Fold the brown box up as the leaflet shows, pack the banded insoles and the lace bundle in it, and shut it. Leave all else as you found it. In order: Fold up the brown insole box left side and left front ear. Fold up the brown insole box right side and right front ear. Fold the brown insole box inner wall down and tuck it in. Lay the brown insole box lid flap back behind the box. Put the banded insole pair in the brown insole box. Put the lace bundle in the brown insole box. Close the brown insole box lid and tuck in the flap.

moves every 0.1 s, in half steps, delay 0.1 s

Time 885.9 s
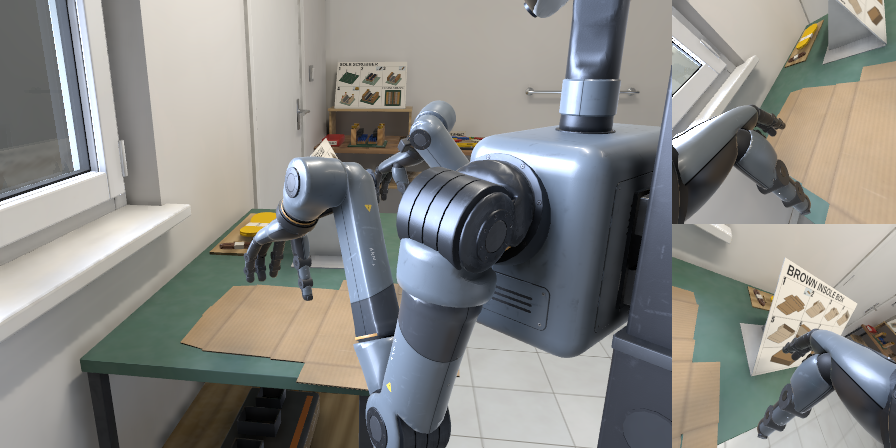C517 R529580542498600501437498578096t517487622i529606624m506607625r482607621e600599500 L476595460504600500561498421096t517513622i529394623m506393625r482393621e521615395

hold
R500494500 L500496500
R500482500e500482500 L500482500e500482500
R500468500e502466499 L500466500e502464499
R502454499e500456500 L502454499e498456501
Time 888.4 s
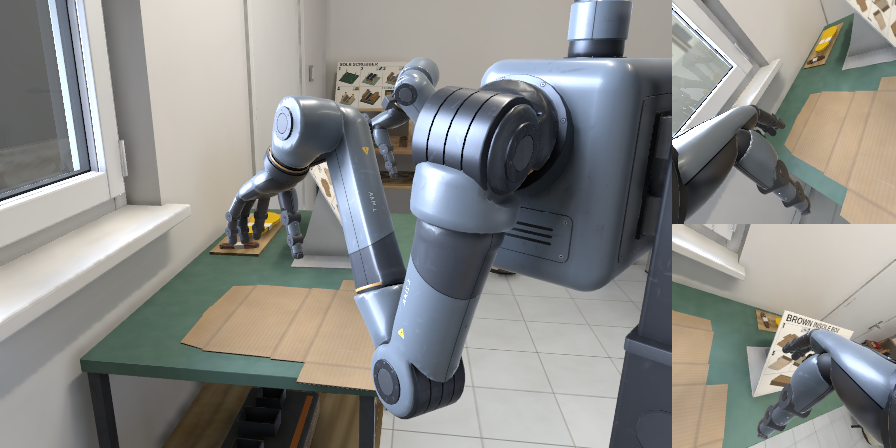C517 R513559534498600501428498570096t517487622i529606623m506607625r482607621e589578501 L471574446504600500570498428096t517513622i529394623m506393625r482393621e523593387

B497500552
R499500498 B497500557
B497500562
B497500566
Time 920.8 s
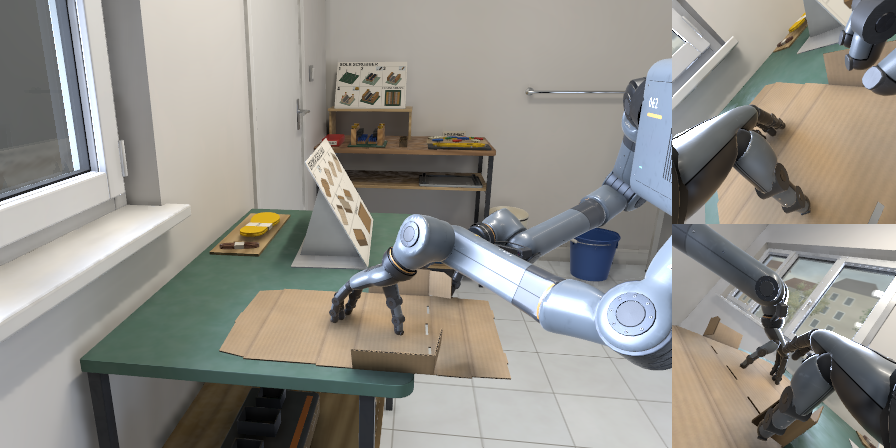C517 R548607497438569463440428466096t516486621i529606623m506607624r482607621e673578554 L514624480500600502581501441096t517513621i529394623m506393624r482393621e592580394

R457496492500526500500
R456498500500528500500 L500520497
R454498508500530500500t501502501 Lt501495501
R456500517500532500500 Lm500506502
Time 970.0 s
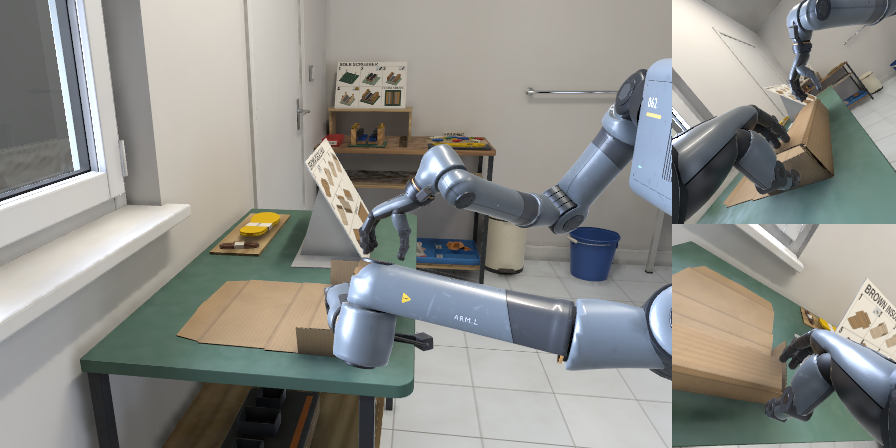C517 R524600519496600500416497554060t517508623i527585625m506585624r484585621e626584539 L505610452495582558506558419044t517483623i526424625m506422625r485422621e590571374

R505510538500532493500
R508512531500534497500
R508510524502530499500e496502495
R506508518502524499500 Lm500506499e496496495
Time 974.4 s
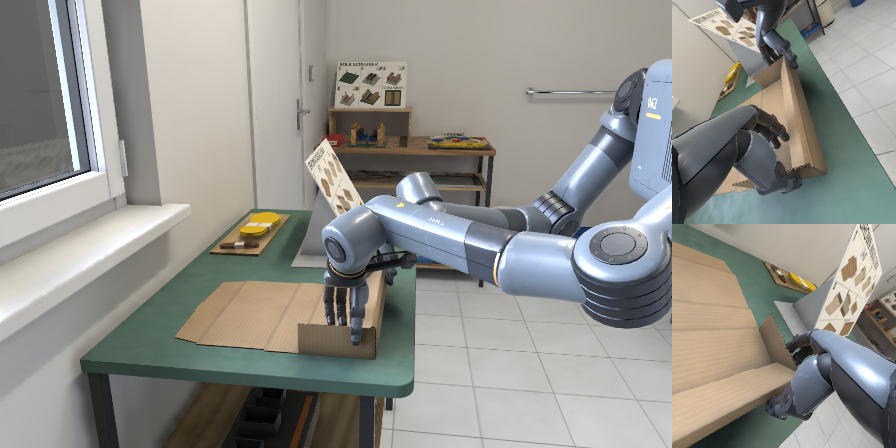C517 R521613517499600501451499587064t517511623i529600623m506584624r484583621e617584525 L506617459504599490507489401048t518487624i526422624m506423625r485422621e573556381

Rt501504500i498486502m500499500 L512512516480520497500t504474495
Rt501508500i498484502m500497500 L512514516482522498500
L512514516483522500500t503474495i500504500
Ri498484502 L513516515486522498500t502473495
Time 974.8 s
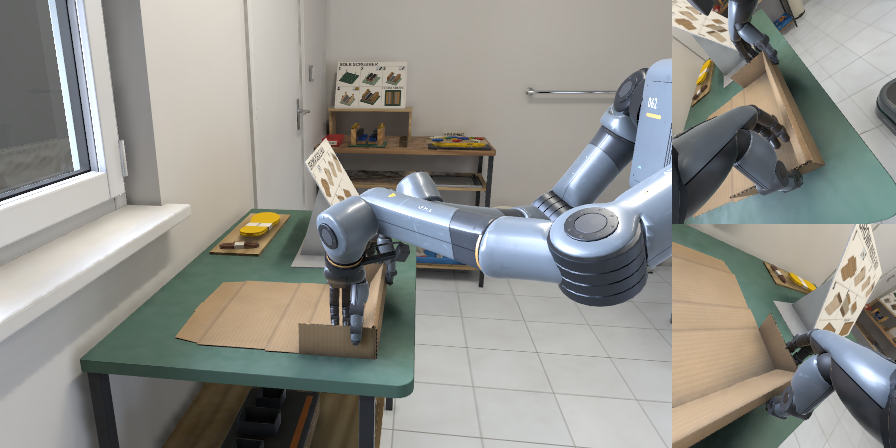C517 R521613517499600501452499587062t517513623i528600623m506584624r484583621e617584525 L507618458501597475492475403047t520486624i526423624m506423625r485422621e569553387

Rt501504500i498485502m500499500 L512520513489518498500t501473495
Rt501502500i498486502 L511522512493514497500t501472495
Rt501501500i498487502m501500500 Lt500472495
Rt501500500 Li500500501
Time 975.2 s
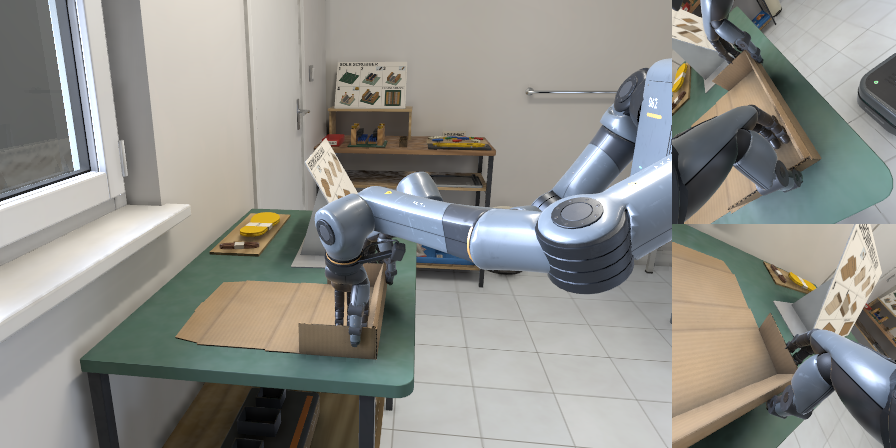C517 R521613517499600501452499587062t517513623i528600623m506584624r484583621e617584525 L507620458499595469483469406045t519485623i526425624m506423625r485422621e568552391

Ri498488502
Rt502501500i498487502 Lt500472495i500499501
R499500486t502502500i498486502m500499500e500498507 L511514512t499472494
R505500479t502503500i498486502e501498512 L517514507i500498500
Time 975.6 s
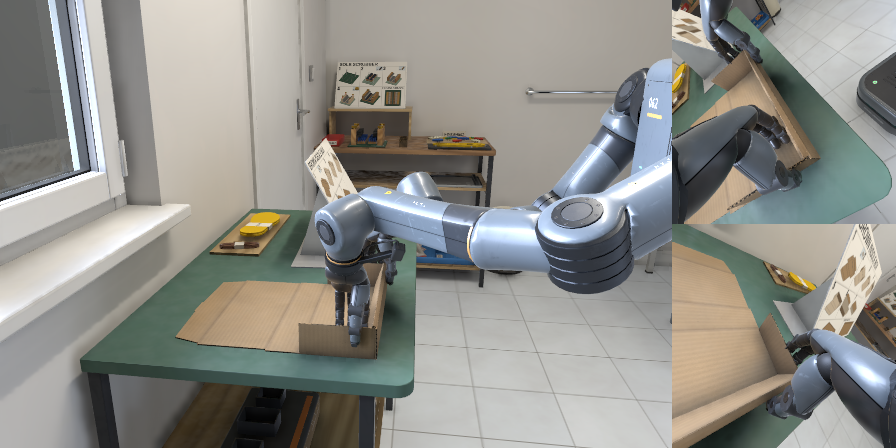C517 R521613517499600501452499588063t517512623i529600623m506584624r484583621e617584526 L507620457499595469483469406044t518484623i526425625m506423625r485422621e568552390

R510500473i498485502e504500512 L526514501
R517502465t500504500i499486502e507502510 L533514494502502499500t502473495
R522500459t500503500e511506502 L535514487i500499499
R523500456e514508495 L535516484t503474495i500498499
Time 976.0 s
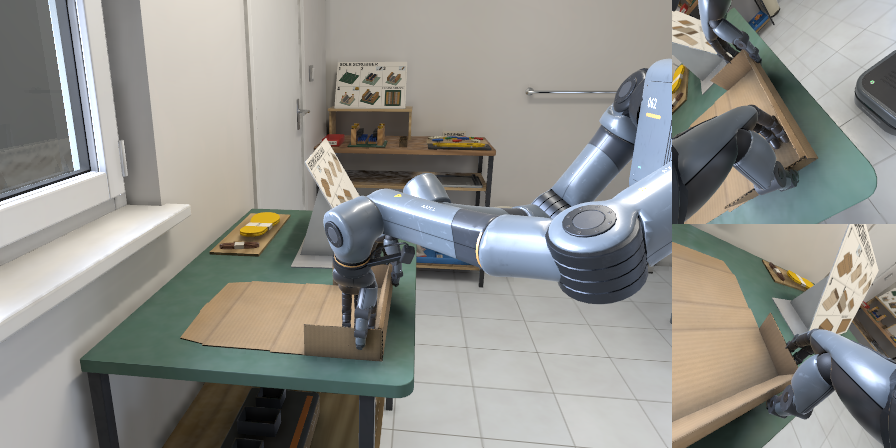C517 R525613514499600501452498588063t517514623i529601623m506585625r484583621e618584528 L511620455498595469483469406042t515482623i526424625m506423625r485422621e570553386

R523500456t500501500i499486502 L535516484
R521502458 L536514489t503476495i500499500
R521500460 L535514490t503477496
R516500464t501500500 L528512494t504477496i500499501
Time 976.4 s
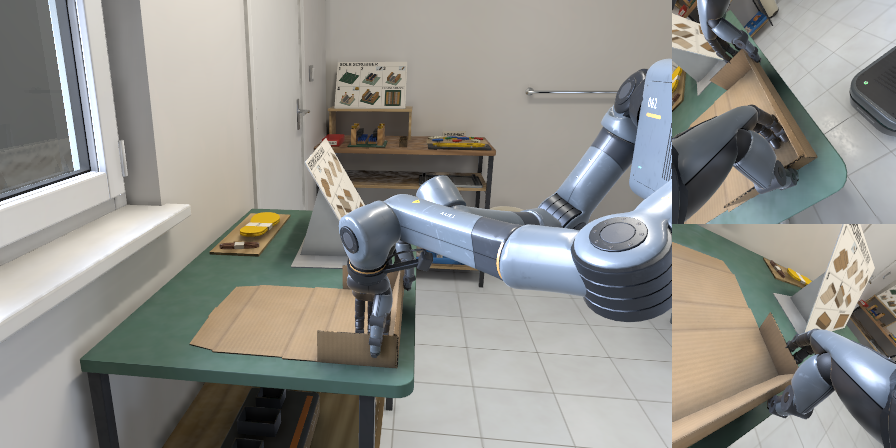C517 R531613508499600501453498588063t516514623i529602622m506585625r484583621e622587526 L517620448498595469483469406041t515481623i526423624m506423625r485422621e574555376

R509500471 L520512500t504478496
R502500479 L515512507
L511512512t503478496
Lt503479496
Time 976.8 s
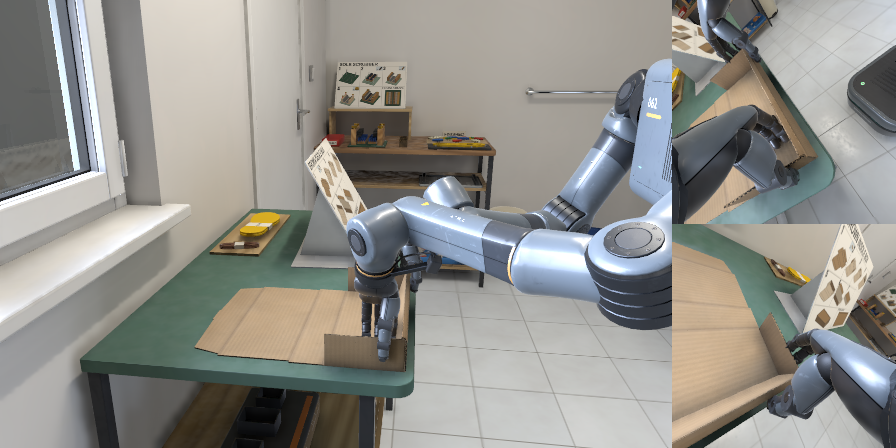C517 R532613506499600501453499588063t516514623i529602622m506585625r484583621e623587526 L519620447498595469483469406042t517481624i526423625m506423625r485422621e575555374

hold
L509514513t503480496
L509520513
L509526513t503480497
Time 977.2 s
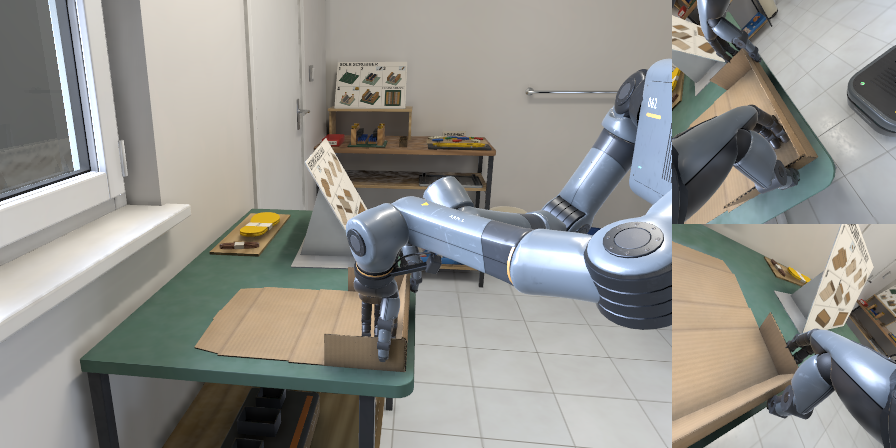C517 R532613506499600501453499588063t516514623i529602622m506585625r484583621e623587526 L519621447498595469483469406042t517482623i526424625m506423625r485422621e575555374

Rt501501500 L509528513t502480497i500498500
L509530513t502480497
L510534510
R497500485498490501500i499492502m500499500 L507534507t502484498i501490501m500494500r500496500
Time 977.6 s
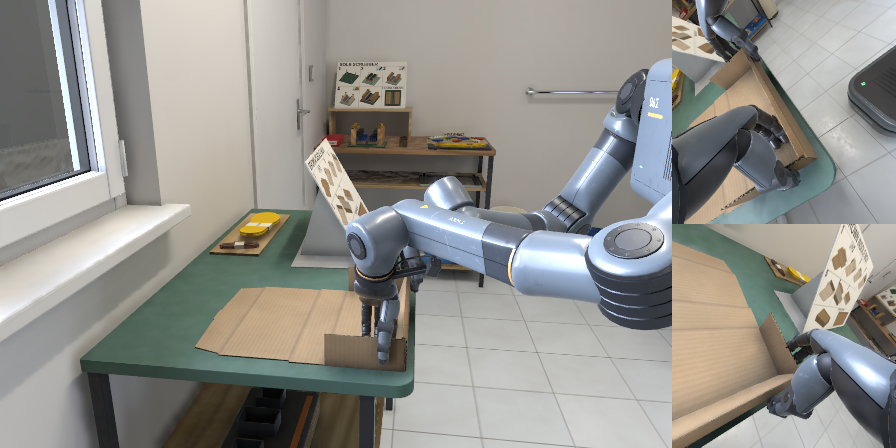C517 R533613506499600501452499588063t517514623i529602622m506586625r484583621e623587526 L519622447498596471483471406043t517484623i526426624m506424624r485422621e575556375

R497498490498488501500t499500500i500499500m500499500 Lt502486498i501488501m500492500r500495500
R498494494500484500500t500499500i500501500m500501500r500501500 L506532505t502487499i501486501m500491500
R498488501500480500500t500497500m500502500r500502500 L506530501t502488499i501485501m500492501
R495476514500474500500t500496500i500500501m500502500r500503500 Lt502489499i502483501m500492501
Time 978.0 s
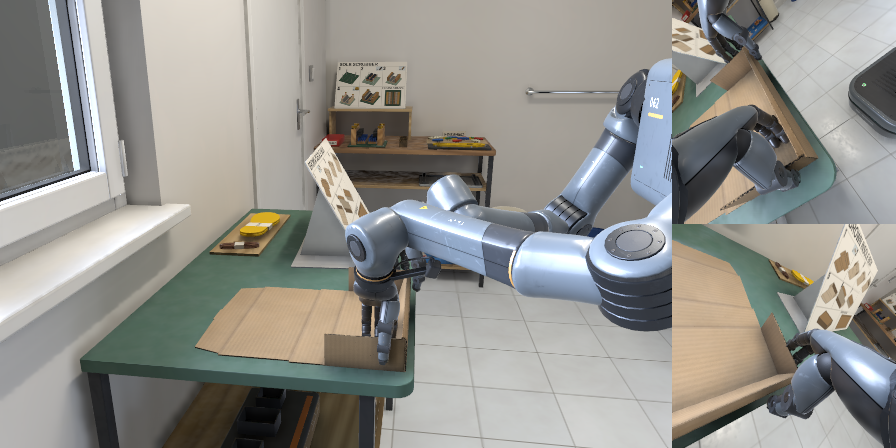C517 R534611506499600500446499584067t517513623i529607621m506587625r484583621e625587528 L519622447498596472483472406044t517483623i526425624m506420623r484418621e576556375

R486462532500468500500t500496500i500500501m500503500r500504500 L504530499494500499500t501491499i502482500m500492501
R483460527500466500500t500504500i499490503m500494500r500495500 Lt501492500i502481501m500492502
R486476498500464500500t500504500i499491503m500488500r500495500 Lt501495500i502481500
R488490469500464500500i499493502 L505530504t501496500i502480500
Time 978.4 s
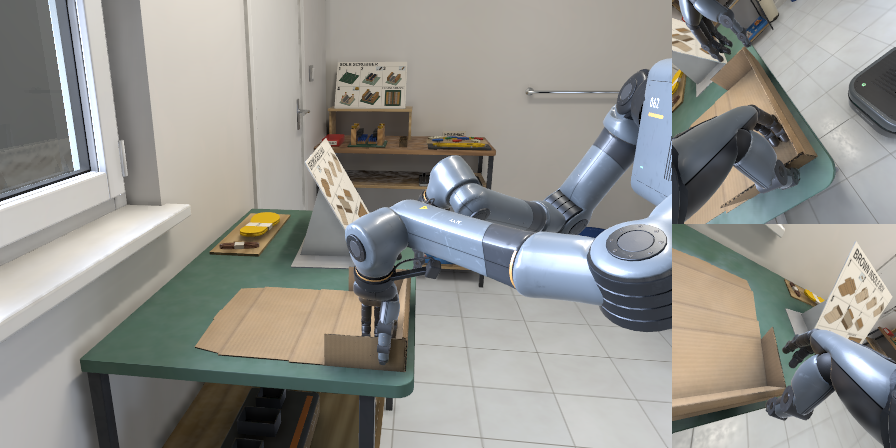C517 R532604509499600500426499568061t517513623i528599624m506583625r484582621e625585535 L519622447498596471483472406045t518481624i526423624m506418624r484418621e576556374

R488500457500464500500t500503500m500495500r500495500e495492514 Lt500498500i502479500
R489504454500464500500m500498500r500495500 Lt500499500i502478499m500493502
R491504457497464500500t500502500m500499500 Lt500501500i502477499
R494504457491466501500t501500500i500498500r500503500 Lt500502500i502476499
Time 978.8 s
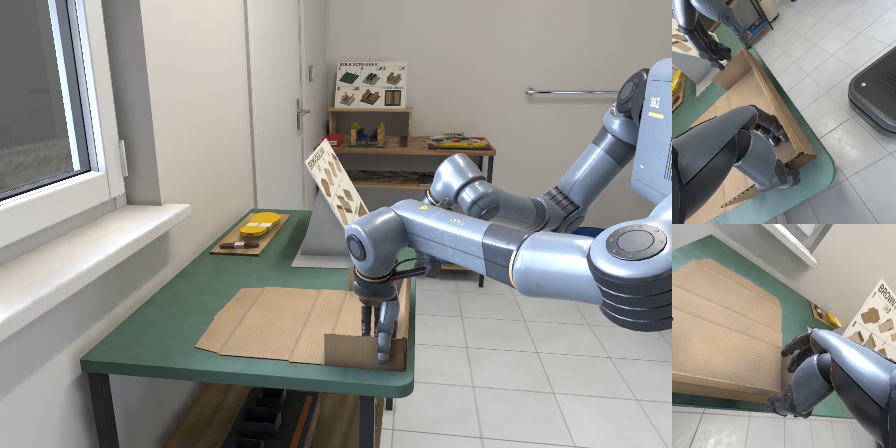C517 R531603500499600500412499548055t517516623i528598625m506577625r485577621e625584537 L519622447498596471483472406045t518482624i526423624m506418624r484418621e575555375

R495508459486468505500t501508499i499493501m500496499 L504530502t500503500i502475499
R496512464484472505500t500501500i500496500m500499500r500499500 Lt500503499i503474498
R499514468478474504500i499492500 Lt499504500i503473498m500492503
R501518477478478504500i499491499m500502500 Li503472498
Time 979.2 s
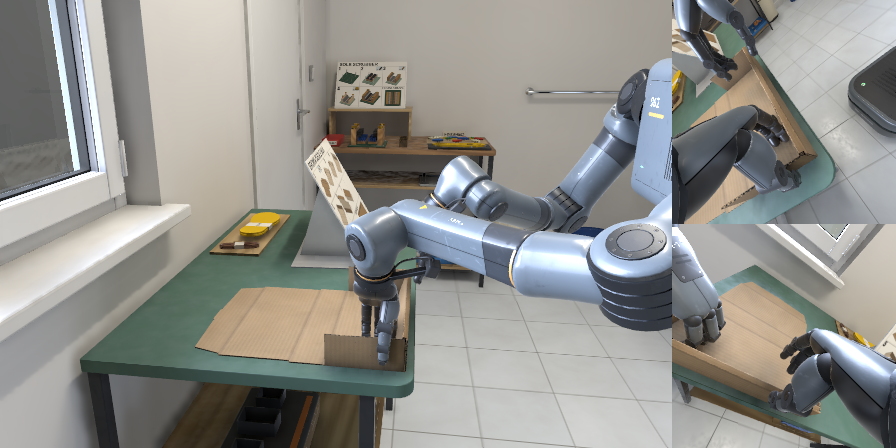C517 R531604489496599487403500523048t517519623i528592625m506575625r485577621e628585539 L519621447498596471482472406049t517486623i526423624m506418624r484418621e575555375

R501530487485486503500i499490500m500501500 Lt499503500i503471497
R497534492491492501500i499489500 Li503471497
R493534497t500507499i500498500m500498499
R494526502t499500500i500499500m500501500 Lt500501500i503471496m500491502
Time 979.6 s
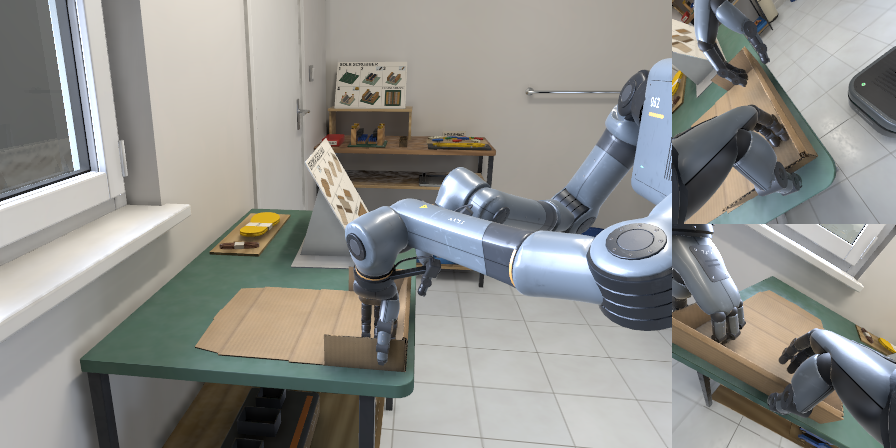C517 R532610486496598479401499516043t517518623i527580625m506576624r485576621e632586540 L519621447498596472482472406053t517489623i527420625m506418625r484418621e575555375

Rt500499500i500496500m500501500
Rm500501501 Lt501500500i503470495m500491501
Lt500499500
hold
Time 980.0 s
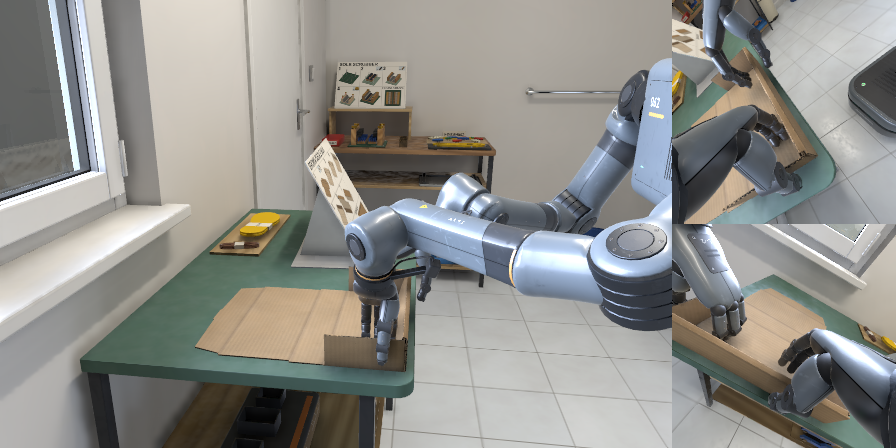C517 R532611486496598479401499516042t517518623i526577625m506576625r485576621e633586540 L518621447498596472482472406056t517489624i527417624m506417625r484418621e575555374

hold
R494504502 Li502477497m500494501
R492506503 Li502480497m500495501
R490506503 Li502482498m500496501
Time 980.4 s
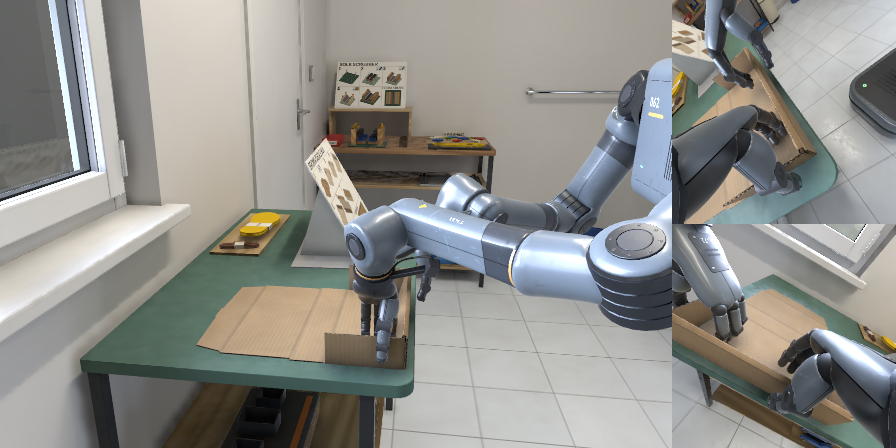C517 R532611487496598479401499516042t517518623i526576625m506576625r485576621e633586540 L518621447498596473482473405061t517489623i528410624m506414625r484418621e575555375

L506536498i501486498m500498501
Li501487499m500499501
R497504502 Li501489499
Li501490499m500499500
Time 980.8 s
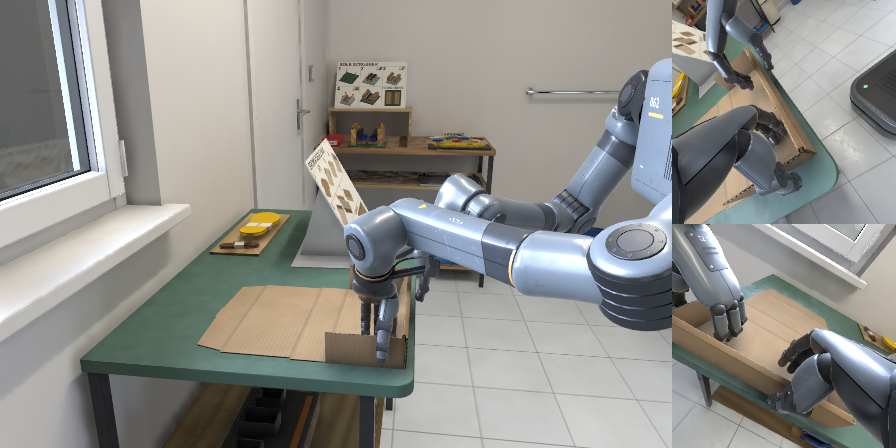C517 R531612487496598479401499516042t517518623i526576625m506576625r485576621e632586540 L518621448498596473482474405060t517489623i528410625m506414626r484418621e575555375

R496510505500500503500 Li501491499m500500499
R499520508501502512500 Li501492499m500500499
R500526510502502516500t500504500i499495500m500494500r500494500 Li501493500m500501500
R500526507502500513500 Li501493500m500503500
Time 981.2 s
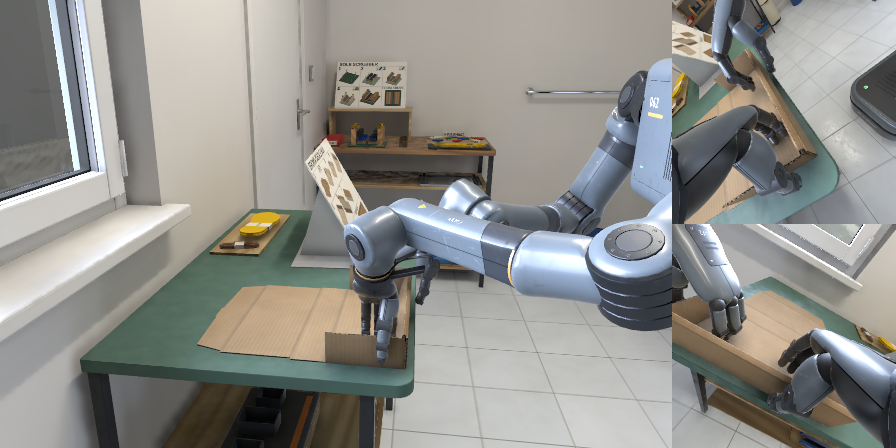C517 R532615488488597480402492517040t517518623i526575625m506575625r485575621e637587540 L519621448499596474482474405059t517489623i527412624m506415625r484418621e575556375

R500522503501500509500t500504500i499494500m500494500r501494500 Li501494500
R497516500t500504500i499494500m500494500r501494500 L505534489i501494500
R496512498i499494500m500494500r501494500 Li500495500
R494510499501500502500t500504500i499494500m500494500r501494500 Li500496501
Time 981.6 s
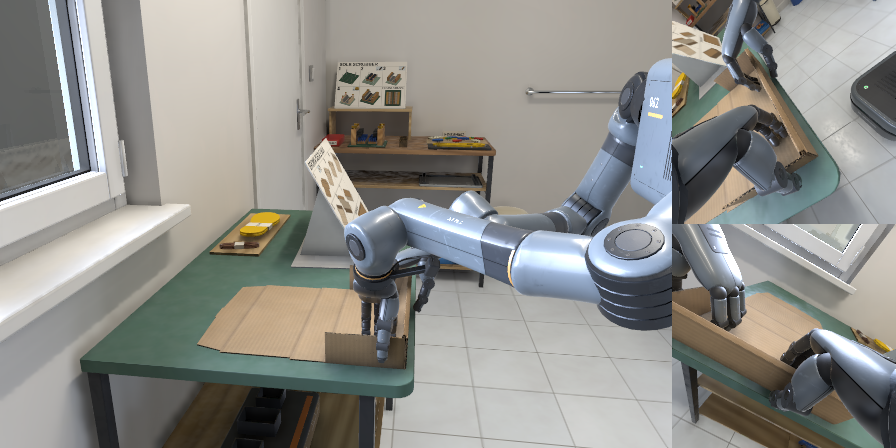C517 R532618489484597481402488517027t517523623i525567625m506567625r486567621e640588540 L519621449499596474482474405057t517489623i527413625m506417625r484418621e575556375

R496508501t500504500i499494499m500494499r501494500 Li500497501
Rt500504500i499494499m500494499r501494500 Li500498501
Rt500504500i499494500m500499500r500499499
R497504500t500504500i500501500r500500499 Li500499500
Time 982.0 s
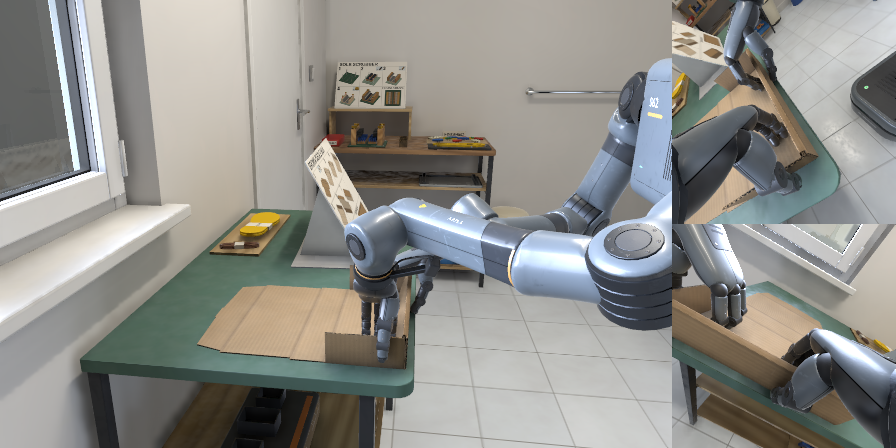C517 R532618489483597481402486517019t517526624i525562624m506562625r486562622e640588540 L519621449499596474482474405057t517489623i527414625m506417625r484418621e575556375

Rt500505499i500498499m500498499r500497499
Rt502517495i499491496m500493497r500497499 Li500500501
Rt503528489i499483493m500489495r500495499 Li500500501
Rt504532487i499482493m500489496r500495498 Lt500503500i500498501m500497500r500497500
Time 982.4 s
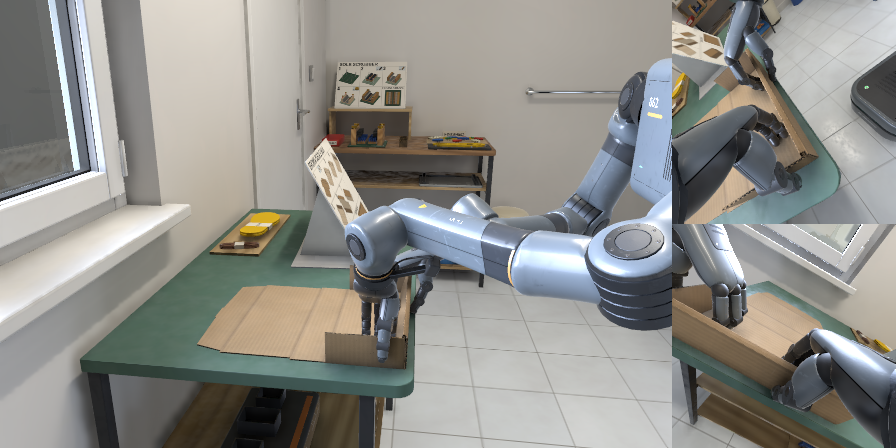C517 R532619489484597481402487517010t517532622i525558623m506559623r486560620e641588540 L519621449499596474483474405056t517489623i527415625m506417625r484418621e575556375

R494500502i499484494m500491497 L502526486t500504500i500497500r500496500
R492496503499500498500r500497499 L501516484t500504500
Rt504526489i499484494m500492497r500498500 L498498487492498499500
Rt504527488i499483493m500491497 L495480489494496499500t500497500i500501500m500503500r500502500
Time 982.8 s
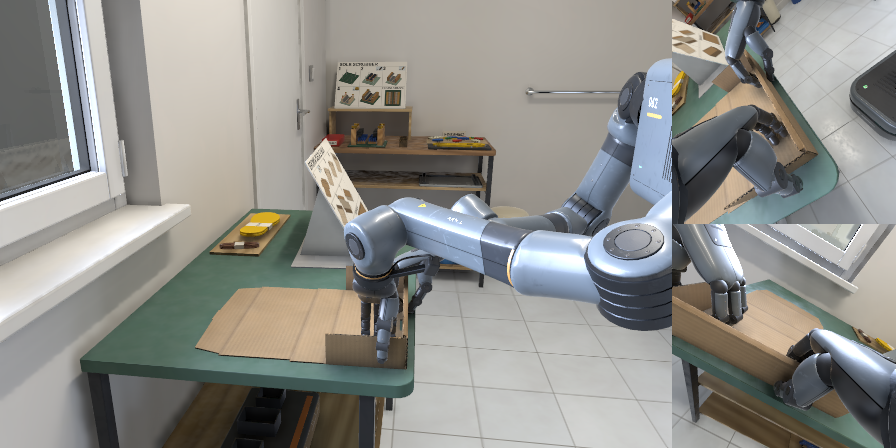C517 R532619489485597481402488517003t517536622i524556623m506556623r486558620e640588540 L519621447500596472483472405063t517492624i527411625m506414625r484414621e575555374

R500498500500500497500r500497499 L496466498501488502500t500494500i500504500m500505500r500505500
L504460502508478501500i500504500m500505500
R503500500499500498500 L508460501513472501500t500495500i500504500m500505500r500505500
R502500499499500498500 L508462504514470502500t500496500i500504500m500506500r500505500e519494464
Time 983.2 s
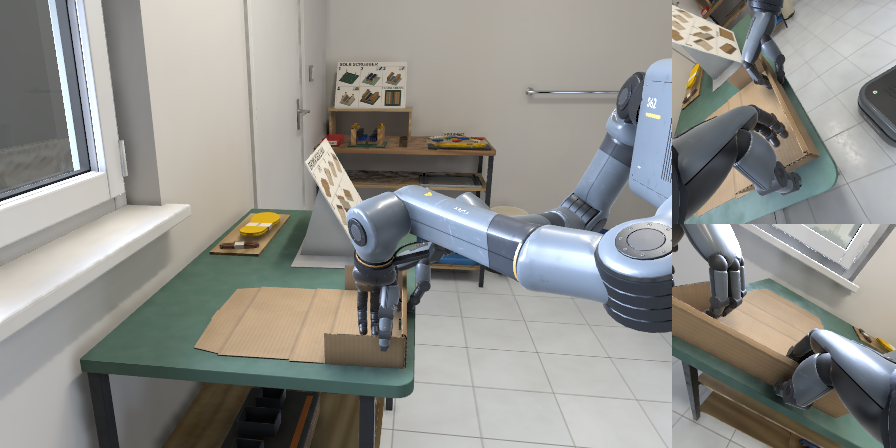C517 R532619489486597481402489517003t517536622i524555624m506556624r486557620e640588540 L518613447503597476495476403054t517487624i527415625m506419625r484418621e576554371

R500502500500500497500e494496505 L509466506513468501500t500496500i500504500m500506500r500505500
R500500500499500496500e491496504 L510470507512466499500t500497500i500505500m500506500r500505500
R498500501499502496500e491498501 L510476507509466499500t500497500i500505500m500506500r500505500
R500500500499500496500 L509482509506466498500t500497500i500505500m500506500r500505500
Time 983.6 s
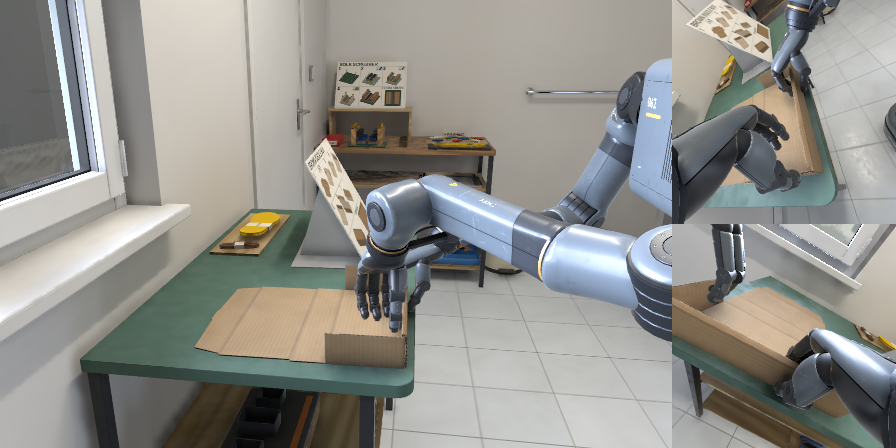C517 R532619489489597480402492517003t517536622i524555623m506556624r487557620e638587541 L521605450507599487523486404043t517483624i526421625m506427625r485425621e581554363

R500500500498500494500 L509490509503466498500t500496500i500505500m500506500r500505500
R500500500498500494500 L509496509500466497500t500496500i500505500m500506500r500505500
R502502499500500493500 L509498509499466496500t500496500i499506500m500506500r500505500
L509502509498466494500t500496500i499506500m500506500r500505500
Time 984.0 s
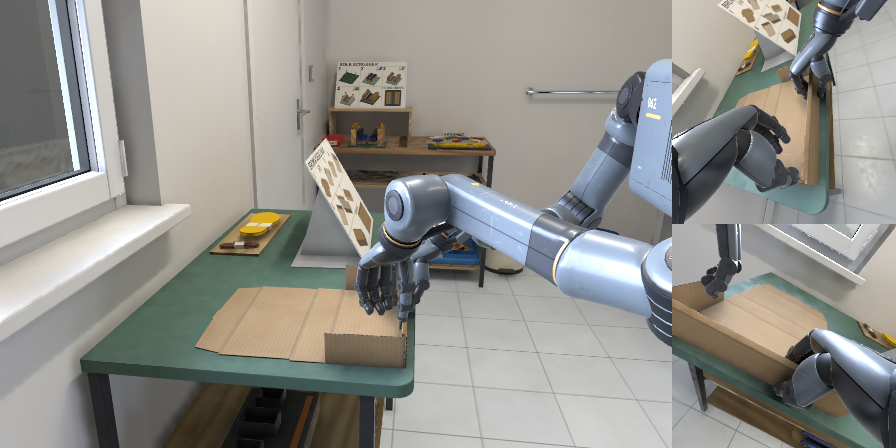C517 R532619489493598479402497517003t517536622i524555623m506556624r487557620e637587541 L522604452513599491547486413032t517479624i526427625m506434625r485431621e584556362

R501502502499500496500 L507504507496464495500t500496500i499506500m500506500r500505500
R501502502499500496500 L507502510496464495500t500496500i499506500m500506500r500505500
L507500510498466494500t500495500i499506500m500506500r500505500
L506500508496466495500t500495500i499506500m500506500r500505500
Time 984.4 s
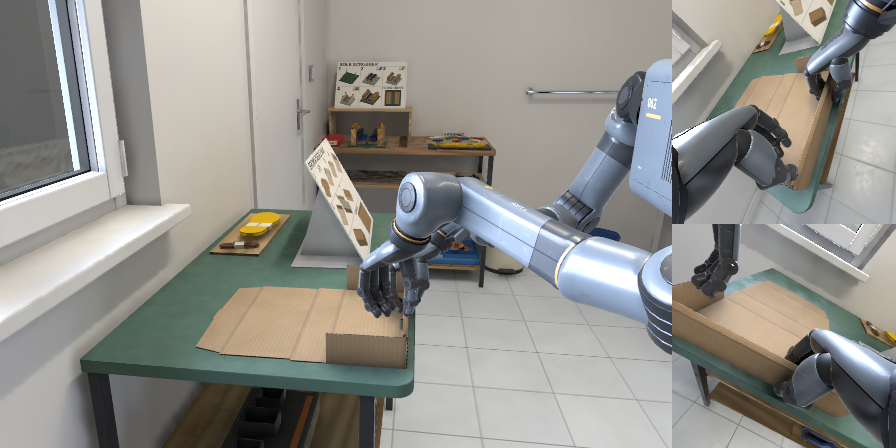C517 R532619489495598479401499517003t517535622i524555623m506556624r487557620e636587541 L524604453519598493566482427021t517475624i525433625m506441625r486436621e584558364

L506502508496464495500t500495500i499506500m500506500r500505500
L505502506496464495500t500495500i499506500m500506500r500505500
L506502505496466495500t500495500i499506500m500504499r500505500
L507500507499466496500t500495500i499507499r500505500
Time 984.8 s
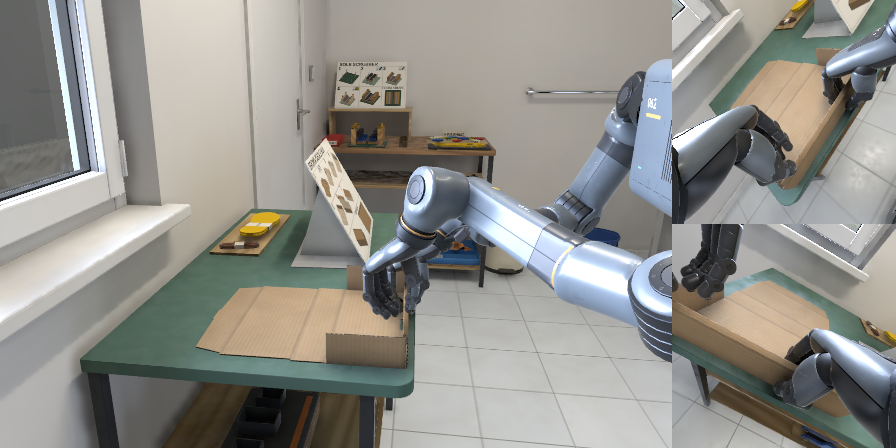C517 R532619489495598479401499517003t517535622i524555623m506556624r487557620e636587541 L525604455525597497584477450007t517468624i525441625m506448625r487443621e584561368

L507500507499466496500t500495500i499507500r500505500
L507502507496466495500t500495500r500504500
Rm500491496r500497499 L507506507496470495500t500495500i500503500
L505510506496474495500t500495500i500502499
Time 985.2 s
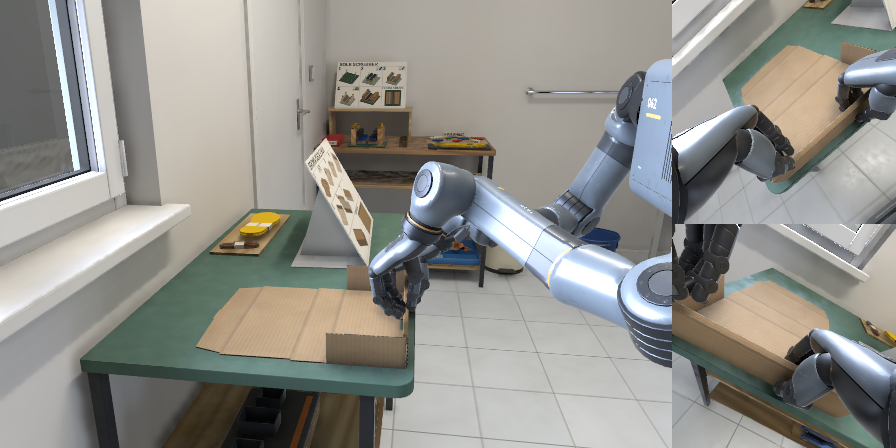C517 R532619489495598479401499517003t517535622i524555623m506556624r487557620e636587541 L526605456528596502592474471000t517463624i524447625m506449624r487448621e584564371

L502514503498484497500t500498499i500502499
L501516502t501488496i499507497m500503499
L503514500t503477490i499514494m500507497
Lt505468483i498520490m500509495
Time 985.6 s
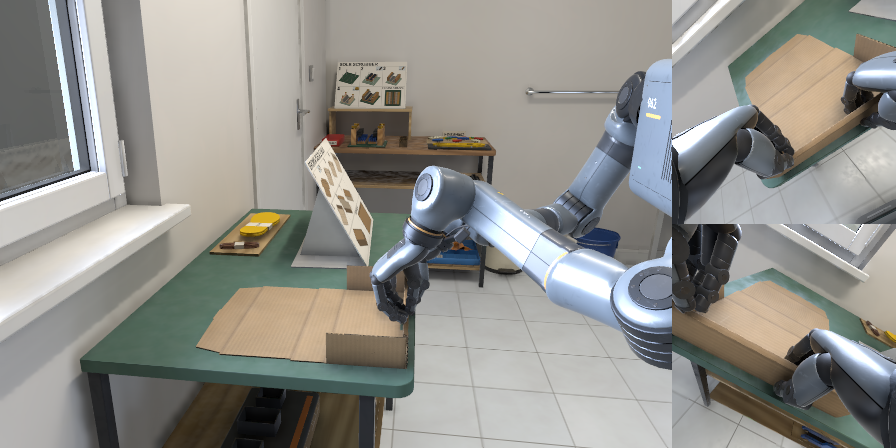C517 R532619489495598479401499517003t517535622i524555623m506556624r487557620e636587541 L527608457529596504594472480000t516458623i524449625m506450624r487448621e584566373

L500500500t505470484
Lm500508495
hold
hold
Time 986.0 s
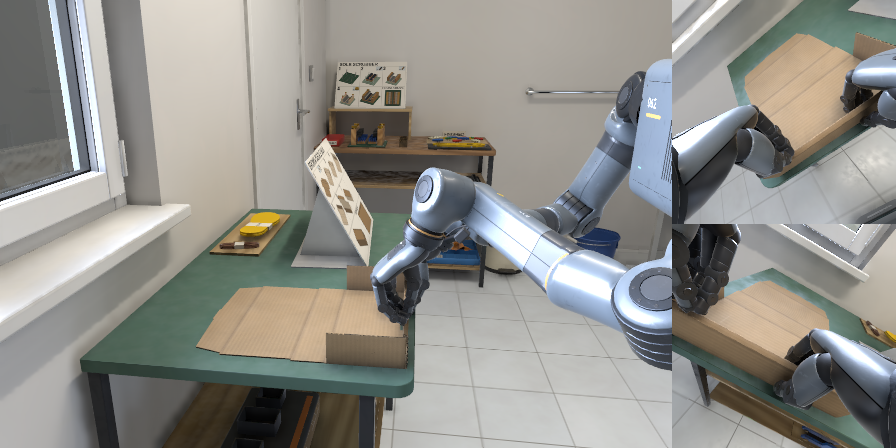C517 R532619489495598479401499517003t517535622i524555623m506556624r487557620e636587541 L527608457529596504594472480000t516456622i524449624m506451624r487448621e584566373

hold
L503498500
Rt505528488r500496498
L502500499
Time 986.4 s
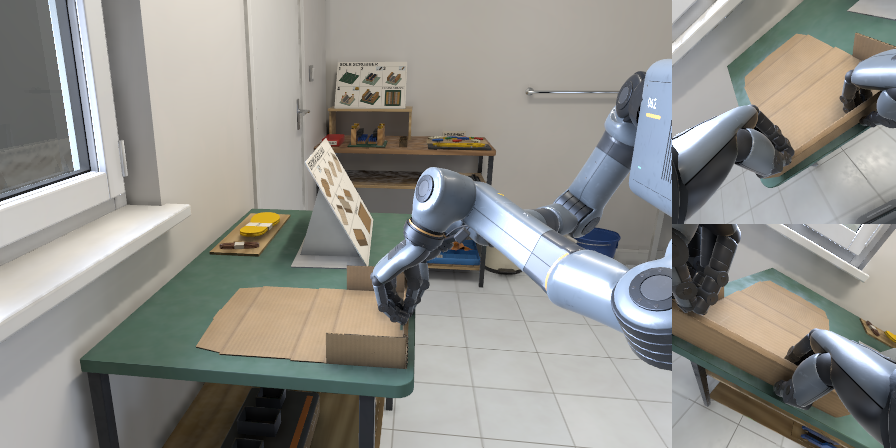C517 R532619489495598479401499517003t517535622i524555623m506556624r487557620e636587541 L527608457529596504594472480000t516456622i524449624m506451624r487448621e584566373

hold
hold
Rt505526489i499487494m500493497r500497499 L500506500500498500500t505475487i499517491m500507496
Rt504519493i499490496m500495498r500498499 L503512500500494500500t504482492i499514494m500505498
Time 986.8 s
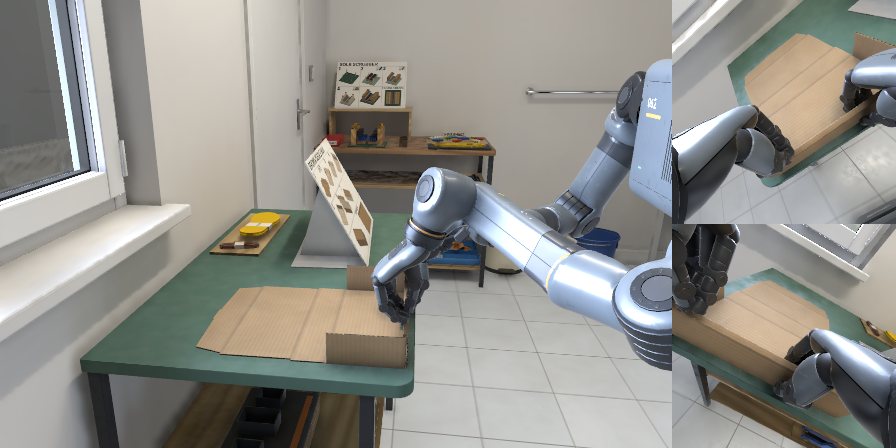C517 R532619489495598479401499517003t517535622i524555623m506555624r487556619e636587541 L527608457529596504594472481000t516456622i524449624m506451624r487448621e585566373

Rt503515495i500493497m500497499r500499499 L503518500t503486494i499511495m500504498
Rt503511496i500494498m500498499 L500526500t503489496i499508497m500503499
R497502500t503509497i500496498r500499500 L500534500t503490496i499506497m500502499
R496504498t502507498i500496499m500497499r500499500 L501540502t503490497i500504499
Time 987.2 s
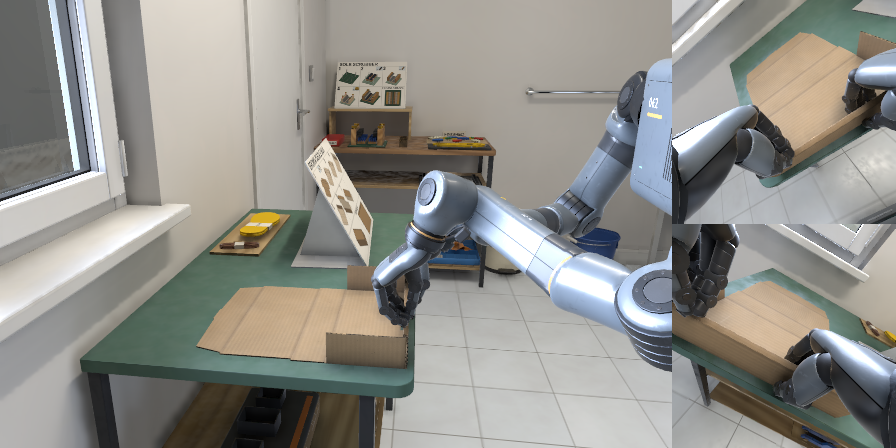C517 R532619489495598479401499517005t517535622i524556624m506556624r486557619e636586541 L527609457528596505595474483000t515460623i523453623m506453623r487450620e585567373

Rt502506499r499500500 L503546500t503490496i500502499m500499500
Rt502505499m500498500 L504550499t503490497m500498501
R496504498i500496499 L506552498i500499501
R496506498t501504499 L506552498t503489497i500498501m500496502
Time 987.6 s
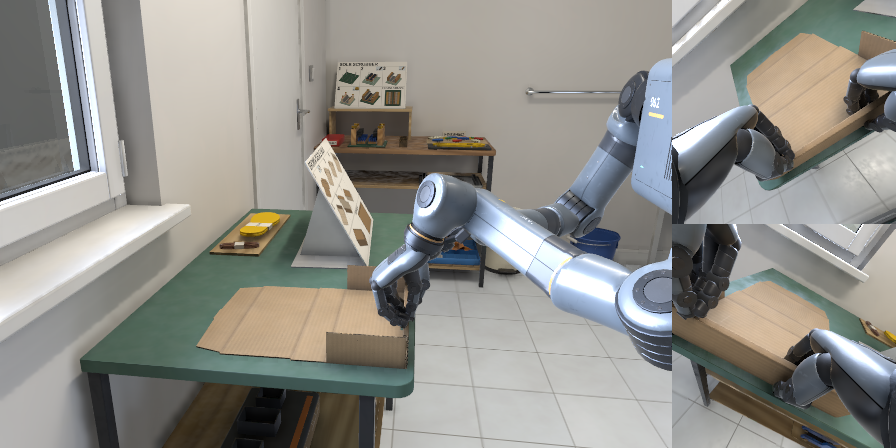C517 R532619489495598479401499517006t517534623i524556624m506557625r486558620e636586541 L526610457527596505595474483000t515463623i523456621m506455621r487452619e585567374

L508552497t503489497
Rr500501500 Lt503489497i500496502
Ri500496499 Lt503490497m500496503r500499502
Ri500497499 Lt503490498
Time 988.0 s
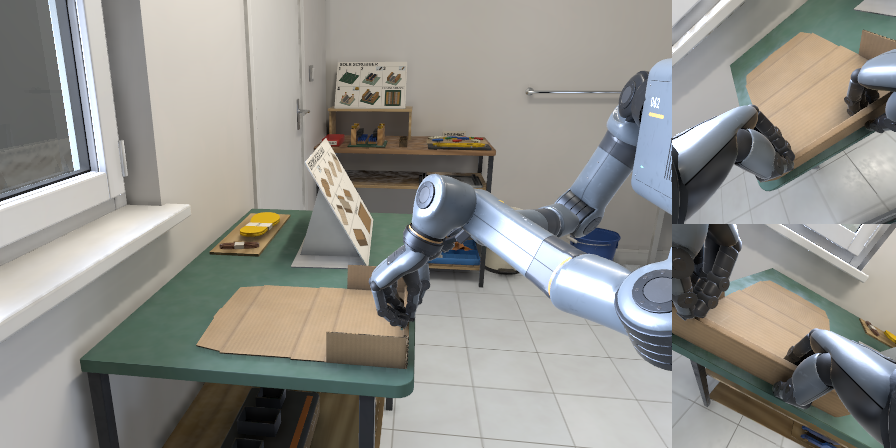C517 R533619489495598479401498517006t517534623i524556624m506557625r486559620e636587541 L526610457527596505595474483000t514465624i523459621m506456620r487454619e585567374

Rr500502501 Li500496502
Rt500504499
Rt501507498i500495498m500497498r500501501 L508546497t503489497i500494503m500494504
Rt502517494i499490496m500494497r500498500 L508522494t503496499i501487505m500489505r499490503
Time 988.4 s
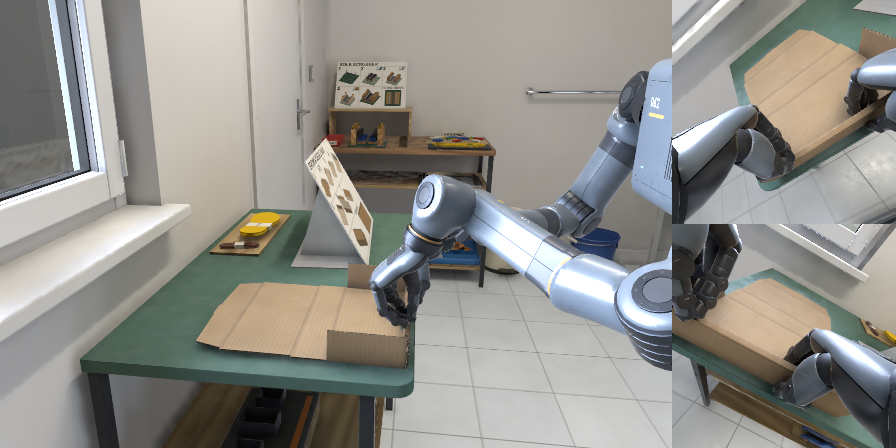C517 R533619489495598479402498517006t517534623i524556624m506557625r486560621e636587541 L526610457527596504595474482000t514466624i523460621m506457620r488455619e585567374

Rt504528488i499483493m500490496r500496499 L507494493t502508499i503471506m500478505r498480504e501492487
Rt504529487i499483492m500491496 L501468492t502518500i503470504m500470504r498472502
Rt504529487i499483492m500490496r500497499 L496442491t501504500i502483501m500493502r499491501
Rr500497499 L490418497501504504500t500496500i500499498m500501500r500501499
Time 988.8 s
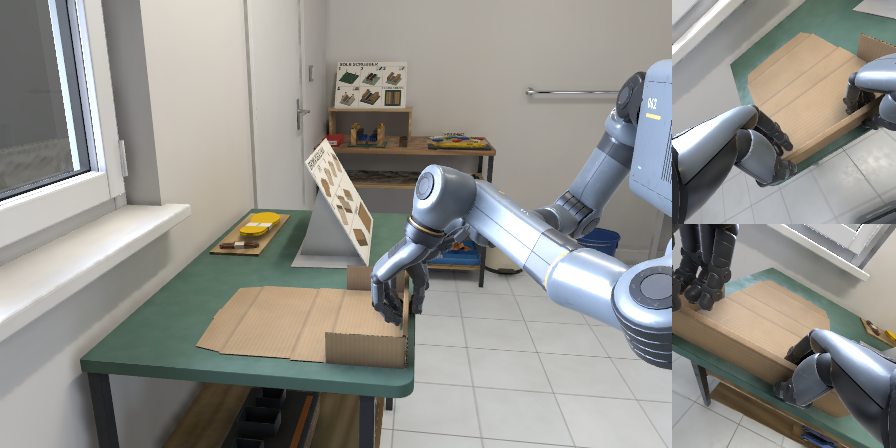C517 R532619489495598479402499517003t517535623i524555624m506556624r486557620e636587541 L527603456529596504594472483028t516477624i525433626m506432625r485431622e583565373

R500504500t505529487 L487406502499508508500t500496499i500501498m500502499r500502499
R504502499501500512500 L484404502497510510500t500506499i501493499m500490499r499492499
R510500497504498522500 L483406500499508508500t500514500i501486501m500486500r499485499
R516498498506498528500 L481406501499508506500t500518500i502483501m500484500r499488500
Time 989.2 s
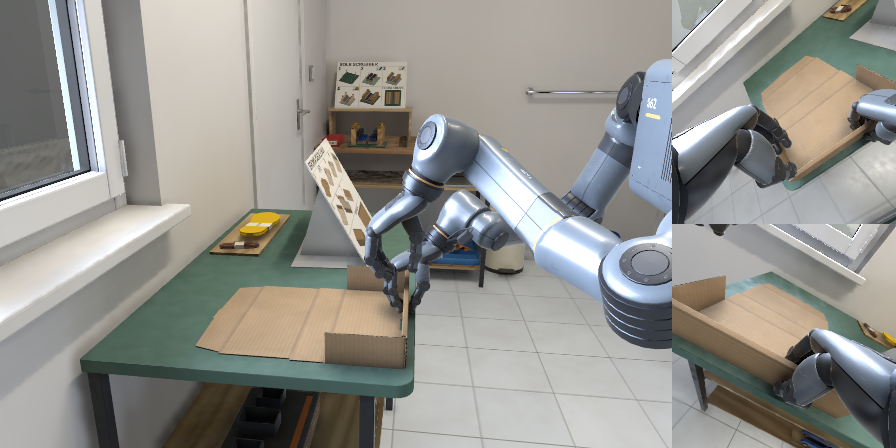C517 R533619488488597480402491516003t517536622i524555624m506556625r487557620e640587541 L523582456523597502595478477031t516477623i526429624m506429624r485428621e577558373

R518496497505500531500 L477406506498508504500t500515500i501486500m500486500r499488500
R518496497505500531500 L469410515r499491500e460450529
R520496498503500532500t504527488i498480491 L462414523499502498500
R522498496503500532500 L457416526498502494500i500499500
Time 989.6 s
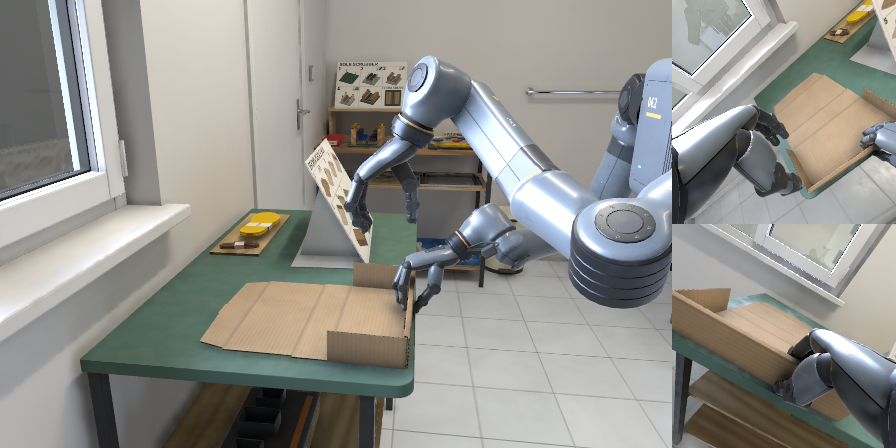C517 R536618488466592484407468516003t518537622i524557625m506556625r487557620e652589540 L516562459522598500594479474059t516491623i527415624m506416624r484416621e569547380

R525498497505500534500 L454420526499502491500e456422542
R525498497505500534500 L447428526500500493500e462418540
R525498497505500534500t503526488m500489494 L439436525500500493500
R524496495503500535500e565500453 L428448527500500493500
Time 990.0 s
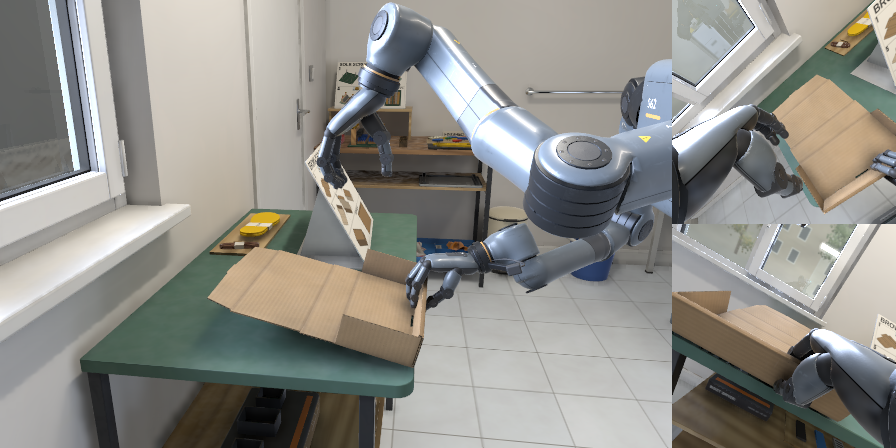C517 R541617487444582488417445514003t518537622i524557625m506556625r487557620e667591533 L505546464528596499592472473060t516492623i527415625m506415624r484415621e560531391

R524500495505500534500e547494476 L421462528499500496500
R522504496505500531500e518488519 L417476528499500496500
R520504498502498530500e495486551 L416488527499500496500
R519502499503498532500 L425496522499500496500
